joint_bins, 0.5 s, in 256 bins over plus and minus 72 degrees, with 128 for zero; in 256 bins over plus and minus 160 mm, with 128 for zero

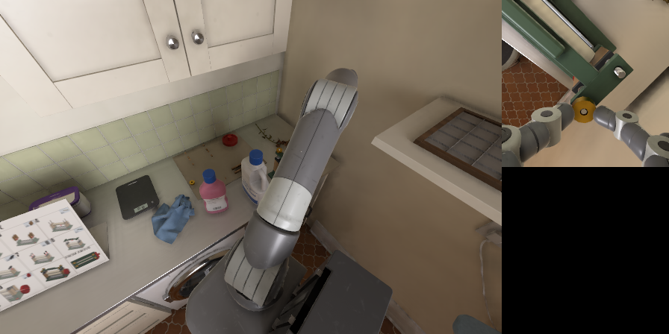R joints 80 47 3 66 -24 78 -31, 208 -680 229, 1 -3 -100, 38 -93 3, 19, tips 0 -24 175, 30 103 173, 0 19 177, -30 95 176. Torso joints 906. Base. Head -49 49. Camera -9 99 861, 43 -49 -76, -75 -66 0

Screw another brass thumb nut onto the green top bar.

114 129 104 128 144 129 219 7 128 128 128 128 128 128 128 128 128 128 128 128 128 128 128 128 128 128
